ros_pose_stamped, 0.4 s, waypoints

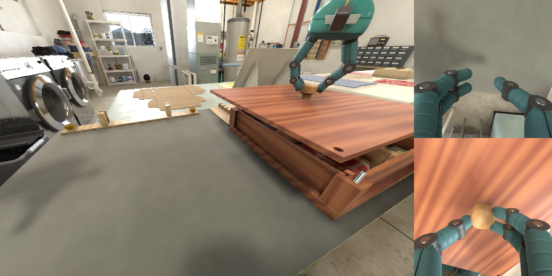R 363 -429 184, 10 -7 -99, 88 46 6, 24, tips 0 -23 145, 12 20 146, -12 17 146. L 436 173 111, 0 0 -100, -100 8 0, 31, tips 0 25 146, 12 -23 146, -12 -24 147. Base. Head -30 32. Camera 186 -45 249, 73 -42 -53, -50 -87 0
right_pose: {position: {x: 0.3629, y: -0.4287, z: 0.1836}, orientation: {x: 0.517, y: 0.854, z: -0.003, w: 0.062}}
right_gripper: {position: 0.0242}
right_thumb: {thumb_x: 0.0000, thumb_y: -0.0228, thumb_z: 0.1449}
right_index: {index_x: 0.0115, index_y: 0.0201, index_z: 0.1465}
right_middle: {middle_x: -0.0115, middle_y: 0.0170, middle_z: 0.1462}
left_pose: {position: {x: 0.4358, y: 0.1726, z: 0.1110}, orientation: {x: 0.680, y: -0.734, z: 0.001, w: 0.002}}
left_gripper: {position: 0.0309}
left_thumb: {thumb_x: 0.0000, thumb_y: 0.0245, thumb_z: 0.1458}
left_index: {index_x: 0.0115, index_y: -0.0234, index_z: 0.1463}
left_middle: {middle_x: -0.0115, middle_y: -0.0235, middle_z: 0.1465}
base: {forward: 0.0000, left: 0.0000, turn_left: 0.000}
head: {pan: -0.522, tilt: 0.559}

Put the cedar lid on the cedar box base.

right_pose: {position: {x: 0.3499, y: -0.4367, z: 0.1717}, orientation: {x: 0.517, y: 0.853, z: -0.003, w: 0.072}}
right_gripper: {position: 0.0097}
right_thumb: {thumb_x: 0.0000, thumb_y: 0.0008, thumb_z: 0.1351}
right_index: {index_x: 0.0115, index_y: -0.0009, index_z: 0.1375}
right_middle: {middle_x: -0.0115, middle_y: 0.0026, middle_z: 0.1409}
left_pose: {position: {x: 0.4357, y: 0.1729, z: 0.1112}, orientation: {x: 0.680, y: -0.734, z: 0.001, w: 0.002}}
left_gripper: {position: 0.0307}
left_thumb: {thumb_x: 0.0000, thumb_y: 0.0244, thumb_z: 0.1459}
left_index: {index_x: 0.0115, index_y: -0.0235, index_z: 0.1463}
left_middle: {middle_x: -0.0115, middle_y: -0.0234, middle_z: 0.1464}
base: {forward: 0.0002, left: 0.0000, turn_left: 0.000}
head: {pan: -0.520, tilt: 0.559}
